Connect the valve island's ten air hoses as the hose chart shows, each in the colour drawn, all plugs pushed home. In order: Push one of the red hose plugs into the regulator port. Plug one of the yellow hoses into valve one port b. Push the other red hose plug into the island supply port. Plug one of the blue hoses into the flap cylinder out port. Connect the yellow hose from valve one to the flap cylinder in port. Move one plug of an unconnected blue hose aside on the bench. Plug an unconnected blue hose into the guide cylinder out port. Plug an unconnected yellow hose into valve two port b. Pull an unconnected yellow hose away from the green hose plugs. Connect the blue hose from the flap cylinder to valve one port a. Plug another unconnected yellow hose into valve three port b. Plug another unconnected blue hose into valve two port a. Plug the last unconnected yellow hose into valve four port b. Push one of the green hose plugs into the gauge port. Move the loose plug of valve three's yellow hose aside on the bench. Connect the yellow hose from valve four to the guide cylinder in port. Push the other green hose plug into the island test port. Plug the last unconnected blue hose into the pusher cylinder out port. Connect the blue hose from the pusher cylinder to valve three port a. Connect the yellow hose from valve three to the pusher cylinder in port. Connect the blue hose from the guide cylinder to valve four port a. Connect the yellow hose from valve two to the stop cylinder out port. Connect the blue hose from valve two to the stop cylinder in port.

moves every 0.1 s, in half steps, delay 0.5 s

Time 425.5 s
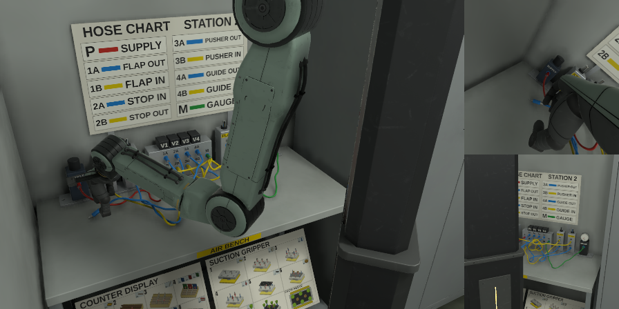C528 R405670488500600502452498588025t522525628i522586631m508553590r487549580e500623420

Rt500503500i500495500
Rt500504500i501495500
Rt500504500i501495500
Rt500504500i501495500
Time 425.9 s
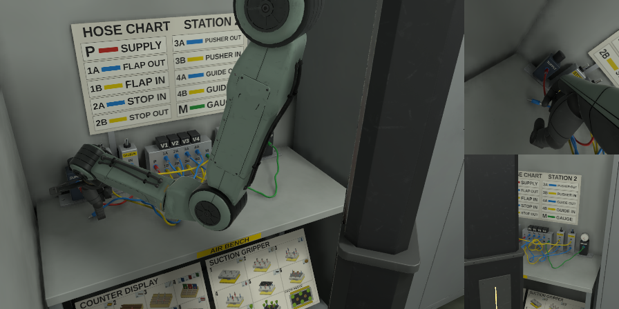C528 R403674491512599508462497593016t522530629i523578631m508553590r487549580e490621423

Rt500504500i500495500
Rt500504500i500495500
Rt500503500i501495500
Rt500504500i501495500
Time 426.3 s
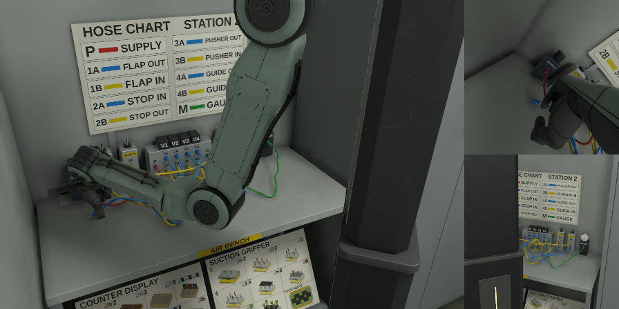C528 R403675491512599509463496593009t522535629i524572631m508553590r487549580e490621423

Rt500504500
R500502500t500505500
R499510502500498500500t500505500
R495518504t500505500
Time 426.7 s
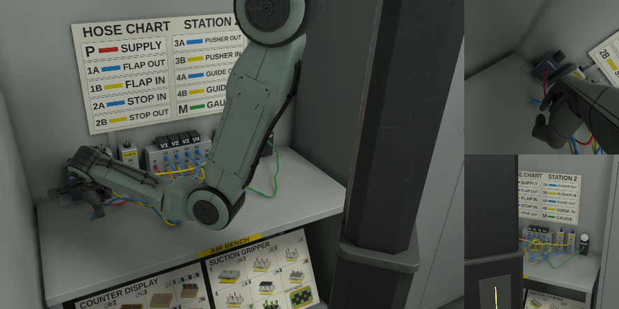C528 R403675491512599509462496593001t523539629i525566631m508553590r487549580e490621423

R492522509500498500500t500505500
R491520516t500501499i500498499
R489510524499498502500t501506496i501492496m500500497r500500498
R487500527t500502498i500497498m500499496r500500496
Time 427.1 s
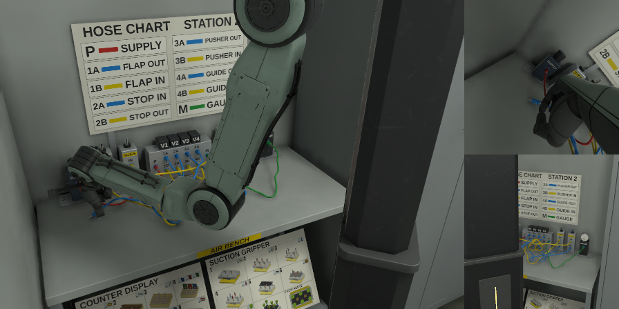C528 R403676491512599509462497592000t523545629i525563631m508553590r487549580e490621423

R486498529t501508496i502492495m500500496
R485498526t503518489i504484488m500500496r500500497
R488500521t504526482i505476481m500500496r500500497
R494500515m500500496r500500497
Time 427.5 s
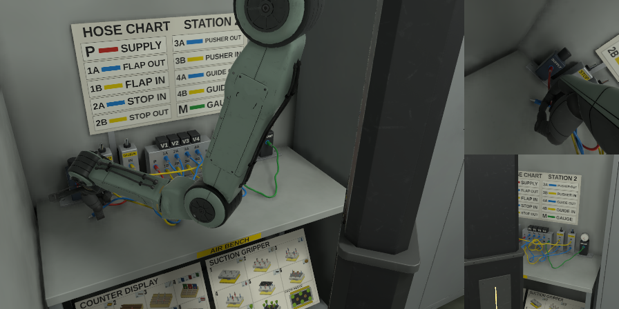C528 R401680494512599508461497592000t522547629i525562631m508553589r487549579e488620425

R498498508t505526483m500500496r500501497
Rt505526482m500500496r500501497
Rm500500497r500501497
Rt505526482m500501497r500501497
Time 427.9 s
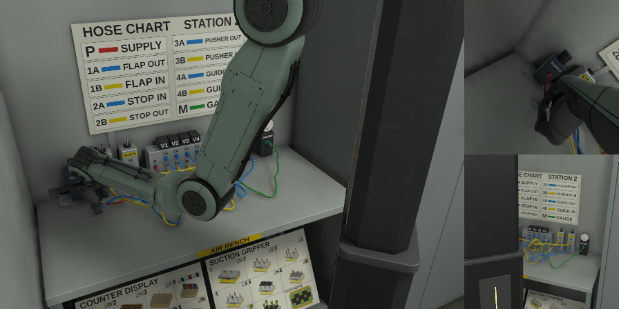C528 R398680500511599508460497592000t522548628i526560629m508553583r487549574e484618428

Rr500501497
Rm500501498r500501498
Rr500501499
hold
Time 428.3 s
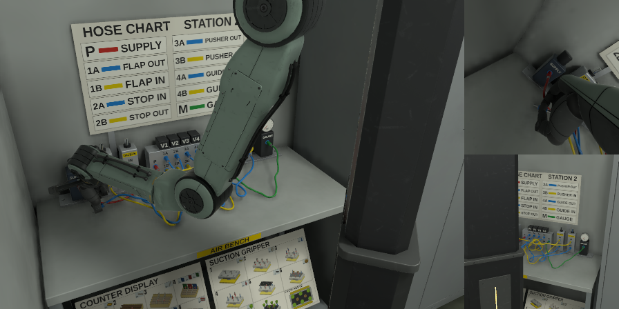C528 R398679501511599508460497592000t522548628i526560630m508553578r487550570e483618429

hold
hold
hold
hold
hold
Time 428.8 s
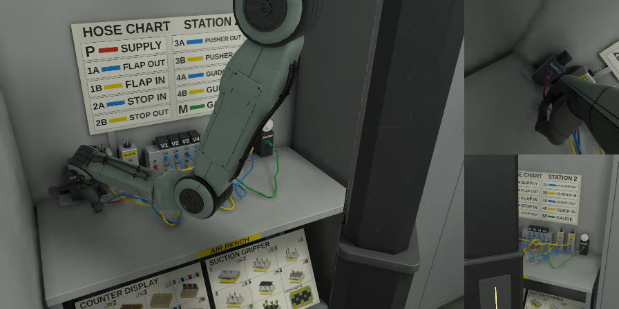C528 R398679501511599508460497592000t522548628i526560630m508554576r487552567e483618429

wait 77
R500500504501502498500
R500502509501504498500
R500502516501506498500
R501500522501510498500
R500498523501510498500
R499500522501510498500
R499502518500508500500
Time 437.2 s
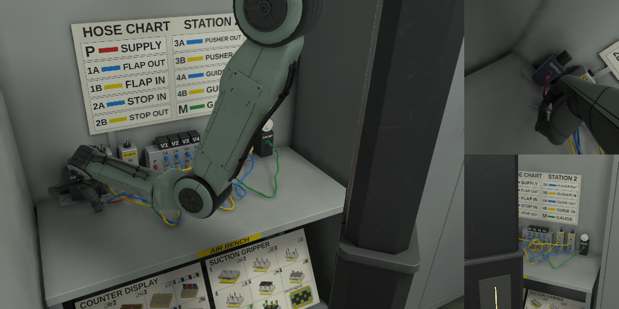C528 R398679502512599509462497592000t522548628i526560630m508554576r487552567e482617429

R500500512500504500500
R501500505t504518488i504485488m500499503r500499503
Rt502503496i500501496m500498508r500499506
Rt501492501i498512501m500499508r500496509
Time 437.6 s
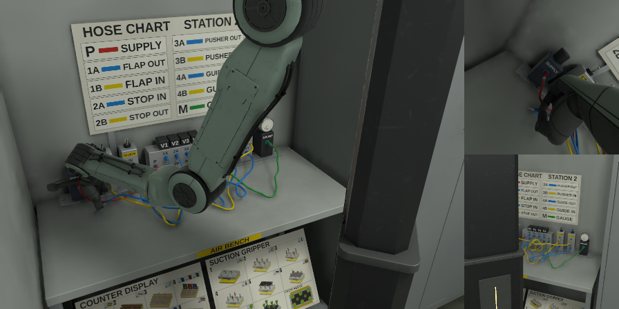C528 R398680506514599508469496595000t522548628i526560630m508554576r487552567e479615432

Rt501490502i498514502r500497508
Rt500491502i498513503m500500503r500499506
Ri499509501m500500503
hold
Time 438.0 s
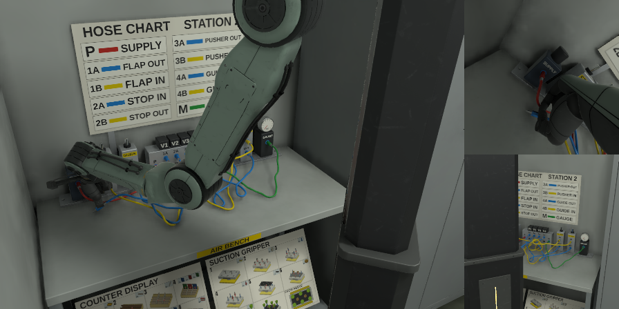C528 R398680508514599508470497595000t521548628i526560630m508553577r487551569e478615433

Ri500499500m500500504
Ri500496500
hold
hold
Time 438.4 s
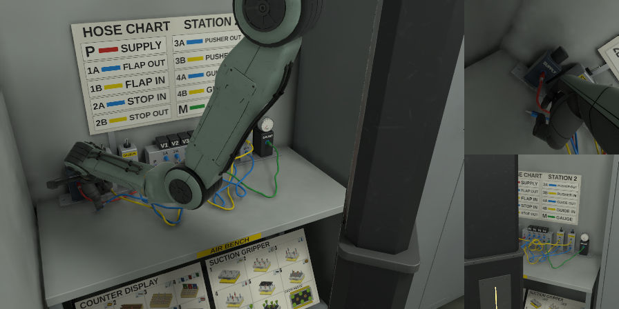C528 R398680508514599508470496595006t522539629i523577631m508552586r487548579e478615433

R500490500504500500500
R499478497508500502500
R500476491511498504500
R502480485516496504500
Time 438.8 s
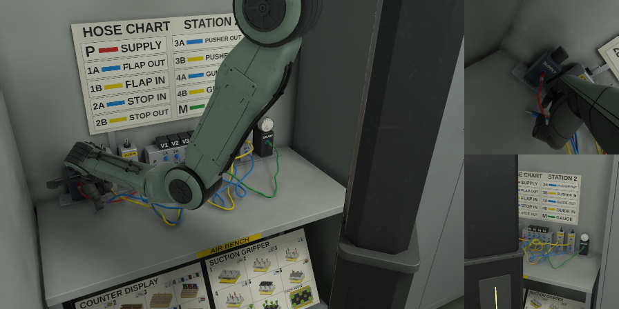C528 R398680508514599508470496595006t522538629i524575631m508552589r487548580e478615433

R502488471520496505500
R506500462525496505500
R505514471519496504500
R502526485511498501500
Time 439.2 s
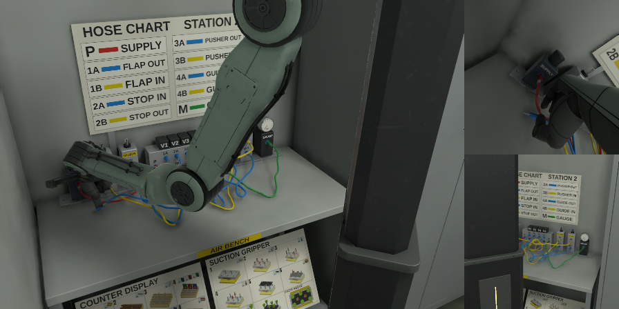C528 R398676507512598513470491595006t522538629i524575631m508552589r487548580e480616431

R499534497
R499534502
R497522510
R495510513
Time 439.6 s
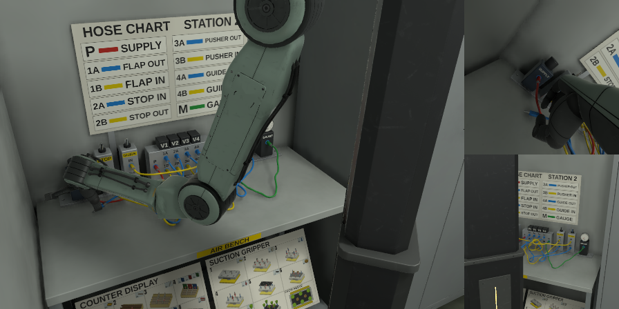C528 R399675502508595529468475591006t522538629i524575631m508552589r487548580e487620424

R493502517
R492500518
R495502518i500501499
R496504516
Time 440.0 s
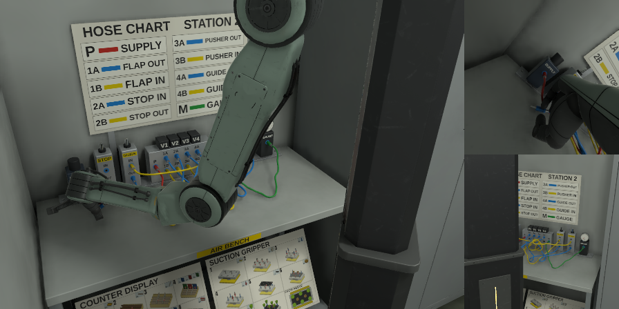C528 R398682502508595531468474591006t522538629i524575631m508552589r487548580e485619424

R503506511i500501500
R508506507
R510506506
R510504506
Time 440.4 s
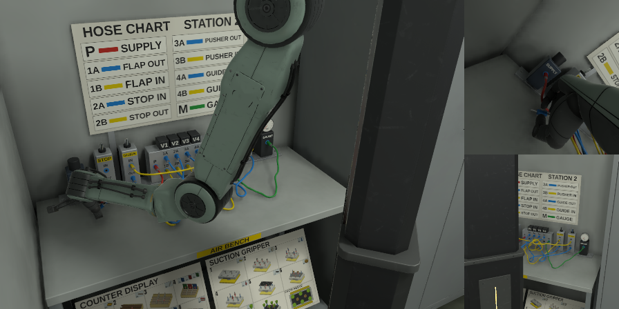C528 R397682505508595530467474591006t522538629i524574631m508552589r487548580e483618426

hold
hold
hold
R500500500499498502500t500503500i500497501
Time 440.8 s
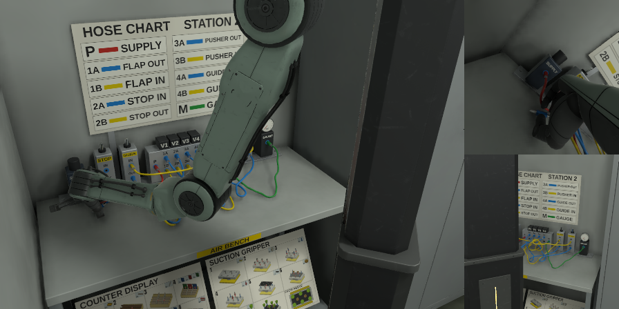C528 R398683508508595530467474591006t522538629i524575630m508552589r487548580e483618427

Rt500504500i500496501
R500500500t500504500i500495500
Rt500503500i501495500
Rt500503500i501495500
Rt501503498i501495498
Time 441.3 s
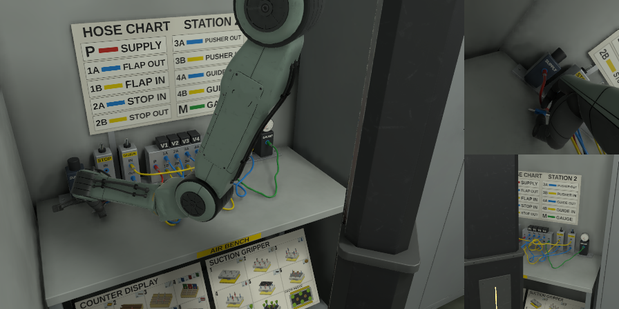C528 R399684508508595530467474591006t522539629i524575630m508552589r487548580e484618427

Rt501507496i501492496m500500497r500500498
Rt501508496r500500497
Rt501509496i502491495m500500496r500500497
Rm500500497r500500497
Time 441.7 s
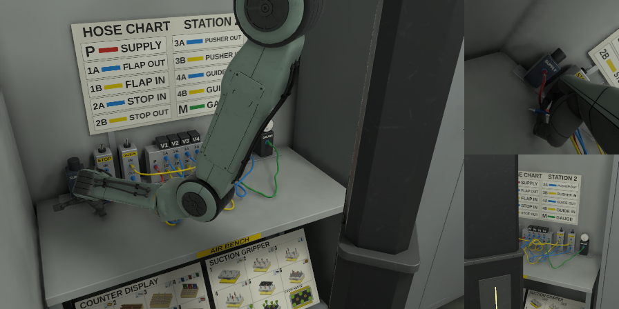C528 R399684508507595530467474591000t522542629i524569631m508552589r487548580e484618427

Rt501510495i502490495m500500496r500500497
Rm500500496r500500497
Rt501511495i502489494m500500496r500500497
Rt501512494m500500497r500501497
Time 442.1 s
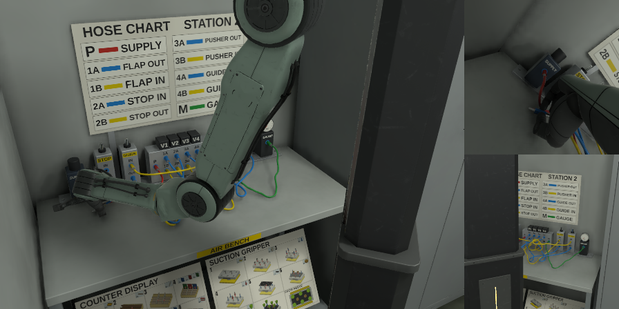C528 R399684508507595530467474591000t523543629i524568631m508552587r487548577e484618427

Ri502488493m500501497r500501497
hold
Rt500513493i501487492m500501498r500501498
hold
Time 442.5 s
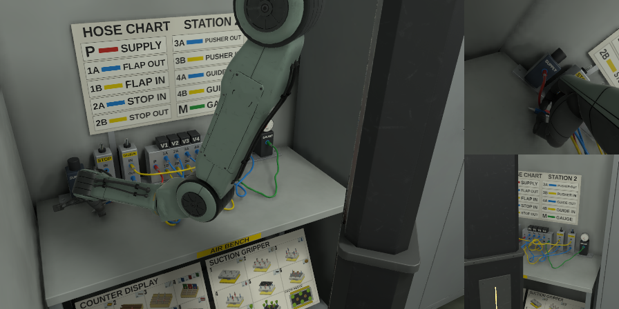C528 R399684508507595530467474591000t523543629i525568631m508552582r487548574e484618427

Rm500501498r500501498
hold
R501498498498500499500
R504496493497500501500
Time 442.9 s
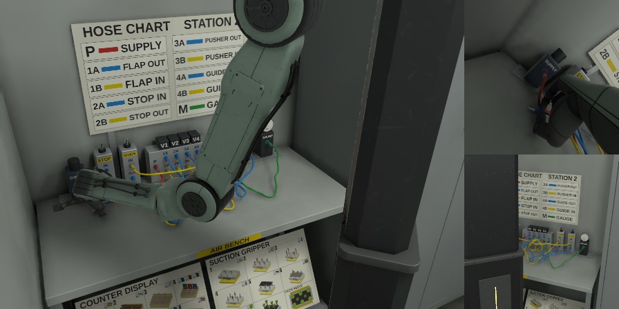C528 R399684508507595530467474591000t523543629i526568631m508553578r487550570e484618427

R508492486495500501500
R509488480493500500500
R513484477491504504500
R513478477488508505500
R516468479485518510500
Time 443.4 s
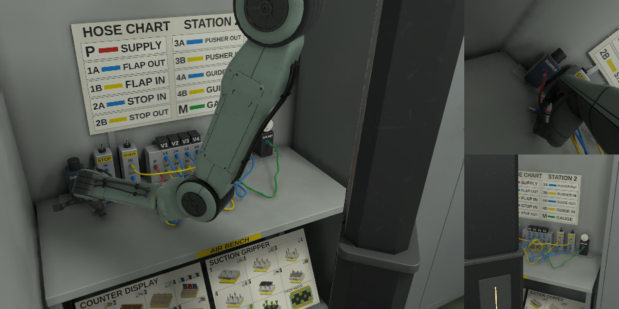C528 R399683508507595529467475591000t523543629i524568631m508554576r487551568e485619427

R516454484481528517500t502515492i503485491r500501499
R518450489481540521500t502518490i504482489
R517448494484548523500t503520488i504480487
R514458499488554521500t502521488
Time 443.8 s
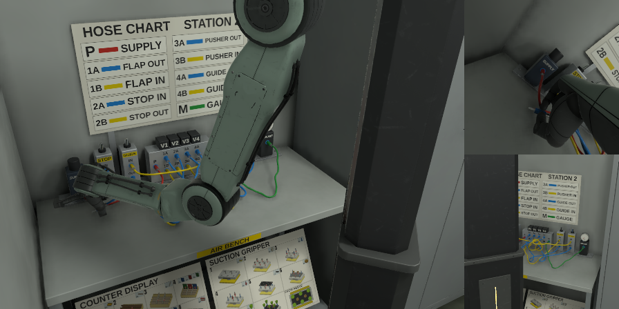C528 R401680503505597523469479593000t523543629i524568631m508554576r487551568e489620425

R512470507492558518500t503521487i504479486r500500501
R511480513497562514500t503522487m500499501
R511486518499564511500
R508488518500564512500t503523486i505478485r500499501
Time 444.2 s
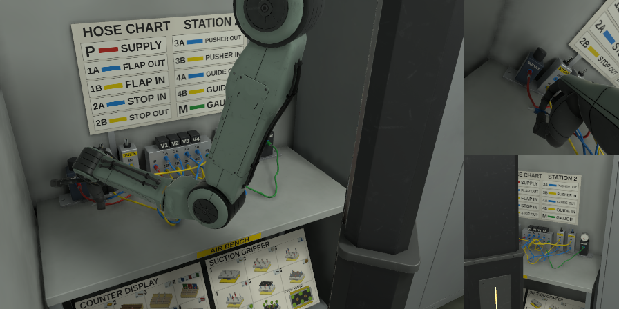C528 R405671499495599511495489599000t523543629i526568631m508554576r487552567e490621424

R507488520503564511500
R504492525504560509500t503524485i505477484
R498498536503554506500
R493506544502546504500t503525484i506476483
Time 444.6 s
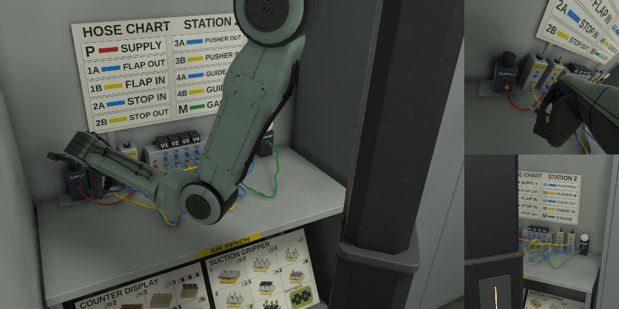C528 R407665501485598510539496592000t523544629i525568631m508554577r487552568e483618428

R487510550502536501500
R485510547500524500500
R485508538500512500500t503526483i506475482m500500499r500501499
R490506526
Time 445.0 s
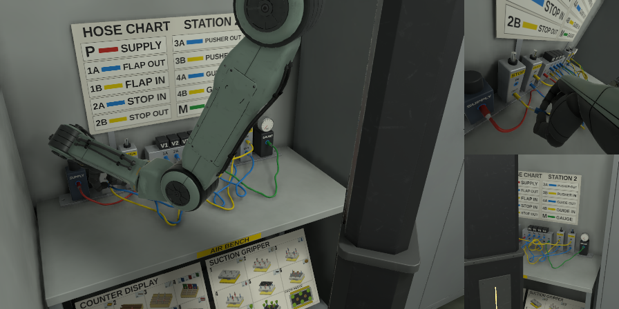C528 R408663506484597520577500564000t523544629i524568631m508553577r487551569e471612434

R493502517t503527482i506474481
R496500507
Rt502523486i505477484m500501499r500501499
Rt501519488i504481487m500501497r500501497
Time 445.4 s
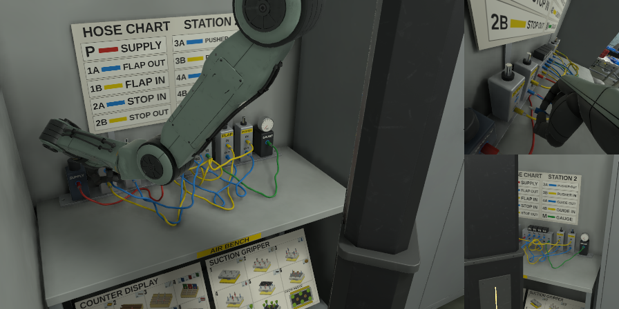C528 R405665517488596524590500544000t523544629i524568631m508553577r487551569e460601444

R500500500500502500500t501515491i503484490
Rt500513493i502486492m500500499r500500499
Rm500500501r500500501
hold
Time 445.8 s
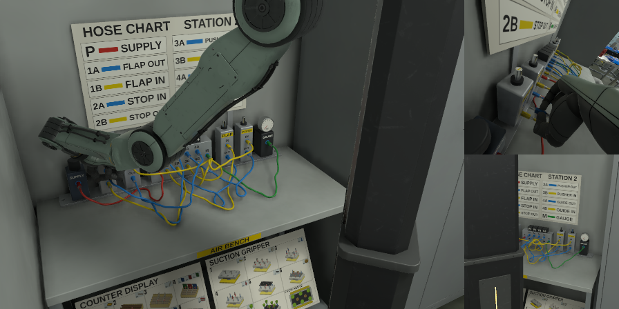C528 R404666520489596524590500543000t523544629i524568632m508553576r487552568e458599445

hold
hold
hold
hold
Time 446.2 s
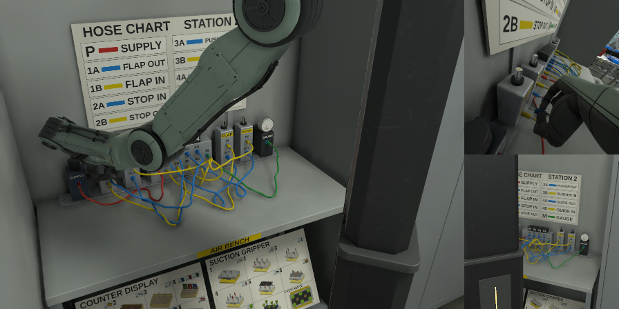C528 R404666520489596524591500542000t522544629i524568632m508554573r487552565e457599446

hold
hold
hold
hold
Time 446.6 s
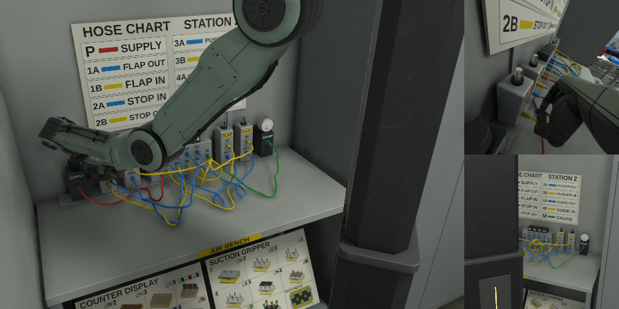C528 R404666520489596524591500542000t521544629i524568632m508554574r487552566e457599446

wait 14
Rt501512493i503485490m500500501r500499501
hold
hold
Ri500487491
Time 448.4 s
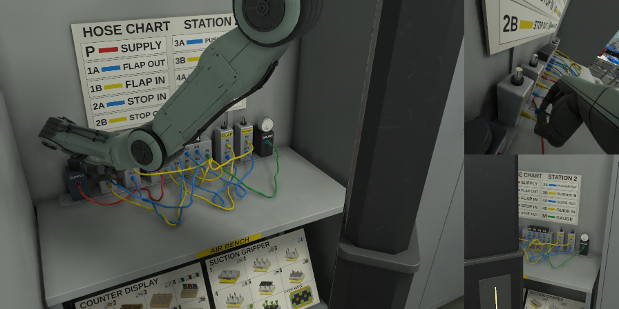C528 R404666520489596524591500542000t521544629i524568632m508554574r487552566e457599446

hold
hold
Rt503513493i497488493
hold
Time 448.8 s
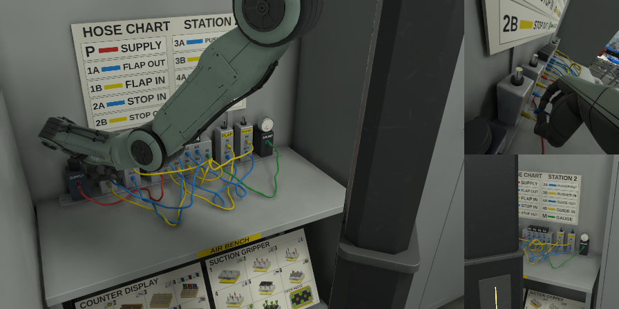C528 R404666520489596524591500542000t521543629i528567631m508554575r487552567e457599446

hold
hold
Ri503486491
hold
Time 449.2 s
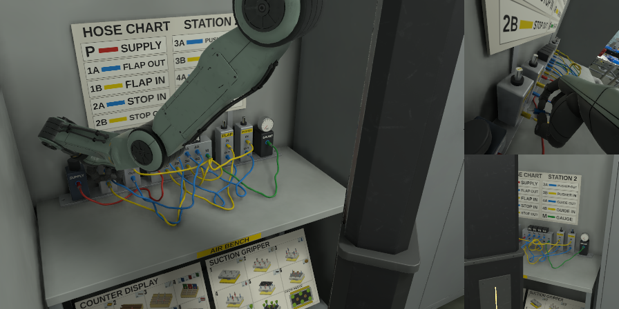C528 R404666520489596524591500542000t520543629i528567631m508554575r487552567e457599446

hold
hold
Rt504514493i503485491
Rt504513494i503486492
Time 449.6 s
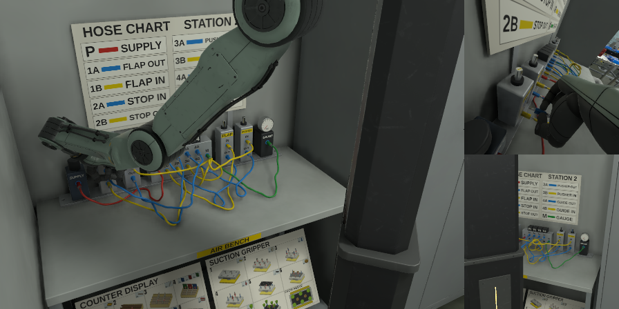C528 R404666520489596524591500542000t520543629i524568631m508554575r487552567e457599446

hold
Rt503513493
hold
hold
hold
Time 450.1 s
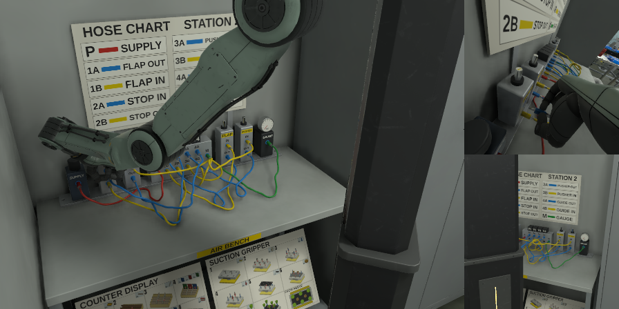C528 R404666520489596524591500542000t521543629i527567632m508554575r487552567e457599446

R499498502505500503500t503513493i495490493
R498498503512502507500t503511494i495491494
R500498504515504506500t504509495i497492495
R500498504513504505500t503508496i500493495
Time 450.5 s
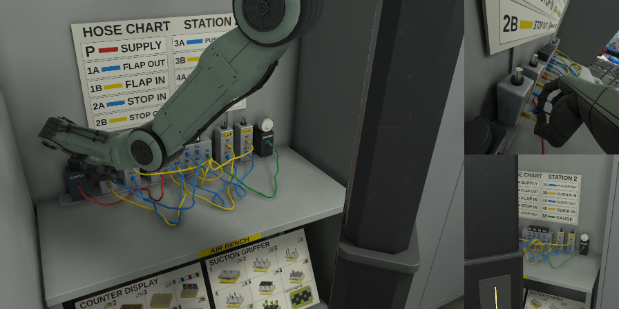C528 R404666520489596524591500542000t521543630i532566631m508554575r487552567e457599446

Rt503507497i501494496
hold
Ri501493496
Rt502505497i501494497
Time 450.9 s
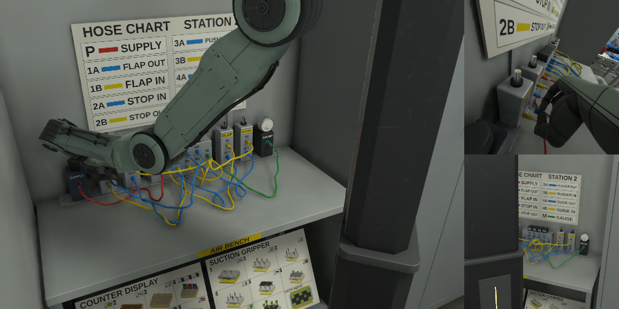C528 R404665521486594531591500541000t521543629i525567632m508554575r487552567e459601444

hold
Ri501495497
Rt501505498
hold
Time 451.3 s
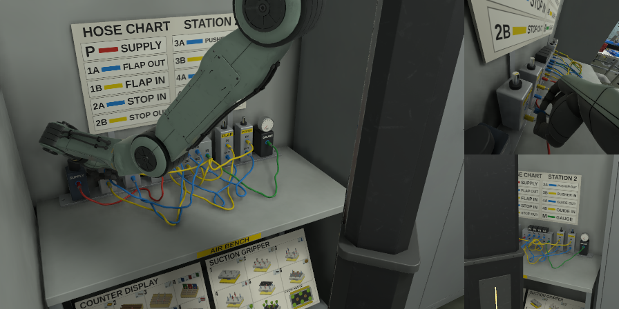C528 R404665522485593534591500540000t522543629i525568631m508554575r487552567e459601443

hold
hold
Rm500499501
Rt501505498r500500501
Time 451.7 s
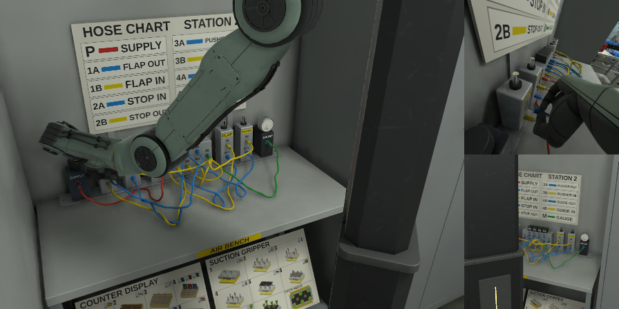C528 R404665522485593534591500540000t523543629i525568631m508554575r487552567e459601443

hold
hold
hold
hold
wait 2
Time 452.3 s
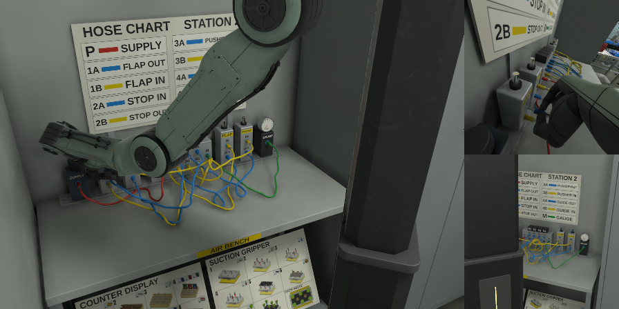C528 R404665522485593534591500540000t522543629i524568631m508554576r487552568e459601443

hold
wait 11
Rt500505498
hold
hold
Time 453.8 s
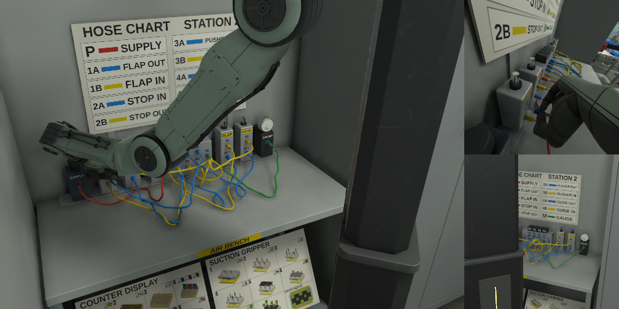C528 R404665522485593534591500540000t522543629i524568631m508553576r487552568e459601443

hold
hold
hold
hold
hold
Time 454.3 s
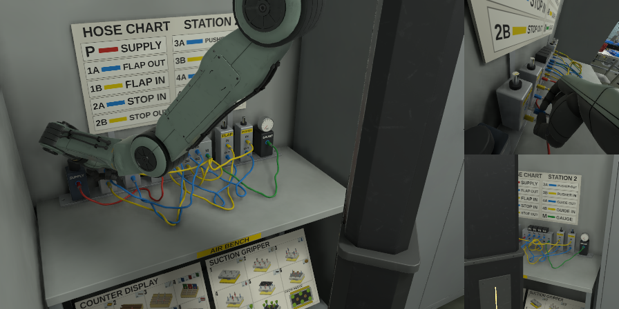C528 R404665522485593534591500540000t522543629i524568631m508553576r487552568e459601443

hold
hold
hold
hold
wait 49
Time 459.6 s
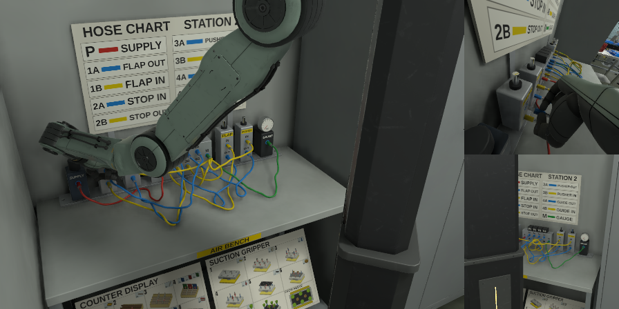C528 R404665522485593534591500540000t522543629i524568631m508553576r487552568e459601443

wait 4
R499498502494502499500t500506497i502493496m500500501
R498498503489504496500t500510495i502490494m500500502r500499501
R496498507t501515492i503485491m500500501
R496498507497502498500t501514493i502486492
R496498507m500500499r500501499
R495498509m500501498
R494500510t502513493
R490498513r500500499
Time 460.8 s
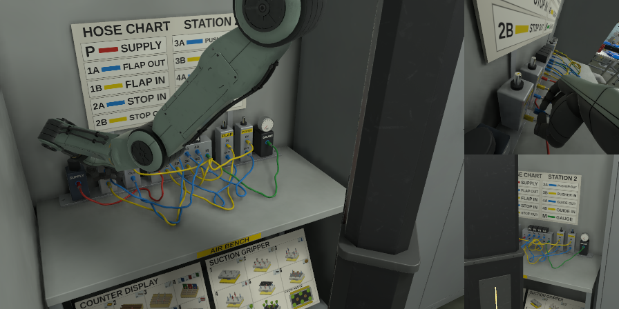C528 R403665522487595530592500539000t521543629i524568631m508553578r487551569e457598446

R487498515t503515492i504483489
R486496517t504518490i504481487
R486496517t505520489i505478485
R485496519t506522487i505476483
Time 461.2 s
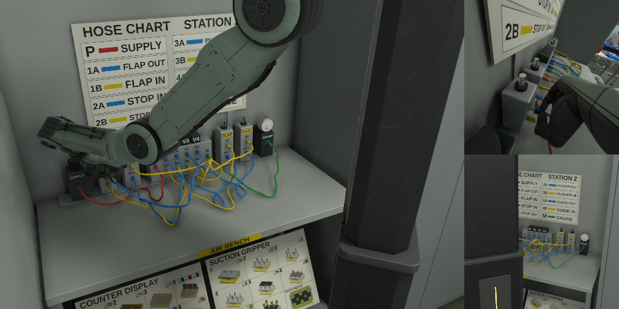C528 R403665524488595529592500538000t520544629i524568632m508554576r487552568e455595448

R481496521t507524485i506474480
R480496523t508525484i506473480
hold
R485496514
